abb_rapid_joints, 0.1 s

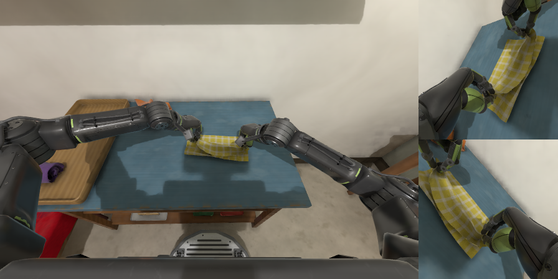R joints 43 44 -55 118 34 -75 44, 473 -144 820, 2 0 -100, 96 27 2, 0, tips 16 41 123, 24 53 125, 7 52 124, -11 43 56, -22 42 51. L joints 77 39 -92 104 58 -50 33, 499 66 828, 0 0 -100, -75 66 0, 0, tips 16 -42 123, 24 -55 125, 6 -55 124, -10 -43 56, -22 -42 51. Torso joints 368. Base. Head 0 51. Camera 98 0 1330, 62 0 -78, 0 -100 0
T_ROB_R: MoveAbsJ [42.8,44.0,-54.8,117.6,34.1,-75.0,44.4], vmax, fine, tool0;
T_ROB_R: g_MoveTo 0.0;
T_ROB_R: Set_thumb [16.3,41.2,122.7];
T_ROB_R: Set_index [24.3,52.7,124.7];
T_ROB_R: Set_middle [6.7,52.1,124.0];
T_ROB_R: Set_ring [-10.6,42.7,55.6];
T_ROB_R: Set_little [-22.0,41.5,51.0];
T_ROB_L: MoveAbsJ [76.8,39.0,-91.9,103.9,58.2,-49.8,33.1], vmax, fine, tool0;
T_ROB_L: g_MoveTo 0.0;
T_ROB_L: Set_thumb [16.4,-41.9,122.6];
T_ROB_L: Set_index [23.5,-55.3,124.6];
T_ROB_L: Set_middle [6.1,-55.3,123.8];
T_ROB_L: Set_ring [-10.4,-42.6,55.7];
T_ROB_L: Set_little [-21.7,-41.7,51.0];
Set_torso [368.2];
Set_base [0.0,0.0,0.0];
Set_head [0.1,51.5];

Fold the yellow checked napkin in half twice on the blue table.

T_ROB_R: MoveAbsJ [43.3,43.2,-55.0,114.8,34.8,-73.5,42.7], vmax, fine, tool0;
T_ROB_R: Set_thumb [16.7,53.4,118.0];
T_ROB_R: Set_index [22.3,46.3,122.0];
T_ROB_R: Set_middle [6.1,47.1,121.4];
T_ROB_R: Set_ring [-10.8,42.9,55.2];
T_ROB_R: Set_little [-21.5,41.5,51.1];
T_ROB_L: MoveAbsJ [76.1,37.7,-92.0,100.6,58.8,-48.4,31.1], vmax, fine, tool0;
T_ROB_L: g_MoveTo 0.5;
T_ROB_L: Set_thumb [16.4,-50.5,119.5];
T_ROB_L: Set_index [22.9,-51.0,123.4];
T_ROB_L: Set_middle [5.7,-52.3,122.5];
T_ROB_L: Set_ring [-10.7,-42.7,55.5];
T_ROB_L: Set_little [-21.0,-40.8,51.6];
Set_base [0.1,0.0,0.0];
Set_head [0.1,51.4];
